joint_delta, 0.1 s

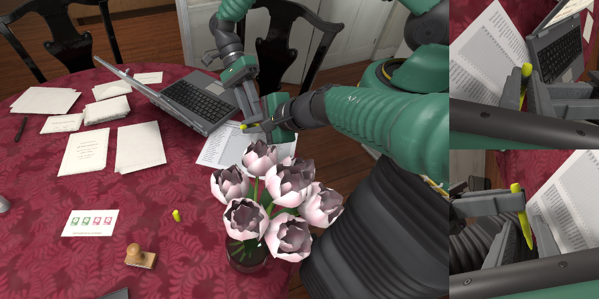R joints 74 59 23 92 8 75 -80, 315 -394 137, 0 78 -62, 36 -58 -73, 27. L joints -16 75 61 102 -138 35 149, 347 -361 130, 25 -69 -68, -19 -73 66, 11. Torso joints 661. Camera 590 65 590, -25 -61 -75, -92 40 -2

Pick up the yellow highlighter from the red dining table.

R491481497478503525528500 L501500500500500500500495
